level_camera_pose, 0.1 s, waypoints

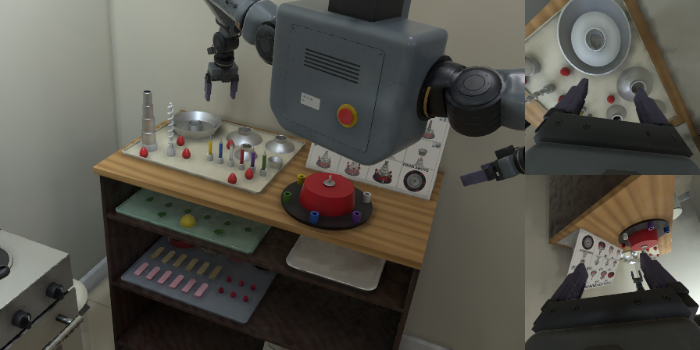R 611 641 1225, -50 64 58, -75 0 -66, 94. L -101 685 1786, -7 98 17, 92 0 38, 83. Base. Camera 861, 4 49 87, 100 -7 0
R653660556450564558425500434094 L475671696493598517592500538083 B500500500

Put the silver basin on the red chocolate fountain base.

R653660556450564558424500435094 L464678706493598520592498539083
